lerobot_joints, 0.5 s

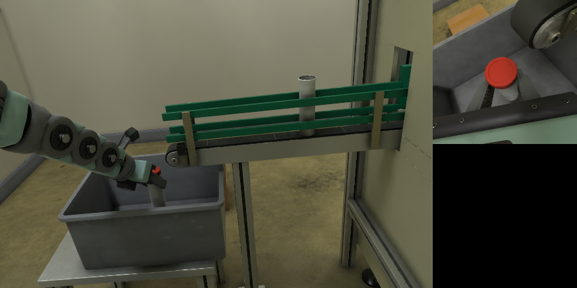R joints 62 -5 -26 8 -77 -2 173, 654 138 565, 70 0 -72, 0 -100 0, 41. Torso joints 272. Base. Camera 5 -346 1030, 83 36 -43, 35 -93 -11
{"j1.pos": 61.6, "j2.pos": -5.1, "j3.pos": -25.7, "j4.pos": 8.0, "j5.pos": -76.9, "j6.pos": -1.8, "j7.pos": 173.4, "grip.pos": 38, "t1.pos": 272.0, "forward.pos": 0.0, "left.pos": 0.0, "turn_left.pos": 0.0}

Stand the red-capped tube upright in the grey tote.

{"j1.pos": 96.5, "j2.pos": -7.0, "j3.pos": -21.3, "j4.pos": 2.6, "j5.pos": -91.2, "j6.pos": 0.7, "j7.pos": 162.3, "grip.pos": 31, "t1.pos": 272.0, "forward.pos": 0.1, "left.pos": -0.1, "turn_left.pos": 0.0}
